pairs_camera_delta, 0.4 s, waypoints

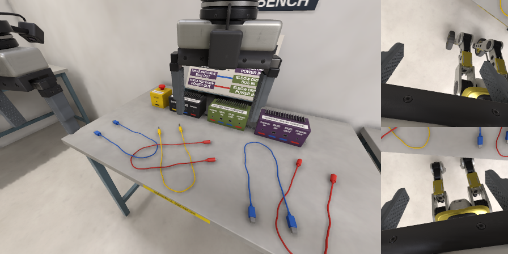R 43 -29 244, 0 80 61, 98 11 -14, 110. L -271 -8 268, 0 80 61, 98 11 -14, 110. Base. Head 10 37. Camera 442, 0 -80 -60

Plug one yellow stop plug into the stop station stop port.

R: position x=+2 y=+0 z=+0 rotation rx=-0.1 ry=+0.0 rz=+0.0 | L: position x=+1 y=-1 z=+1 | base forward=+47 left=-5 turn_left=-12.8
